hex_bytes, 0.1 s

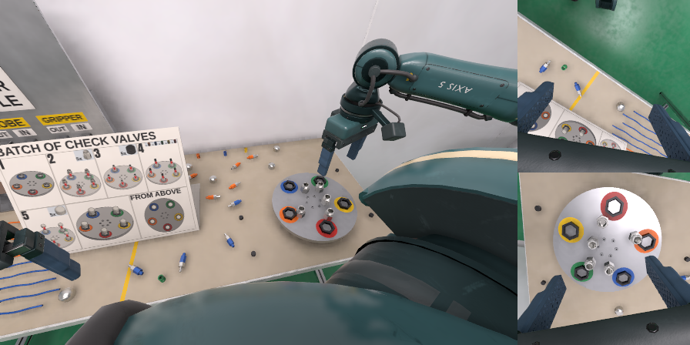R 187 307 347, 0 100 0, -84 0 -55, 92. L -295 270 59, 0 100 0, -83 0 -56, 110. Base. Head -34 45. Camera 536, 0 70 71, 100 0 0

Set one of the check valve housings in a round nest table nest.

81A8058807FE7FE81F86B800800800800800800000800800800800800
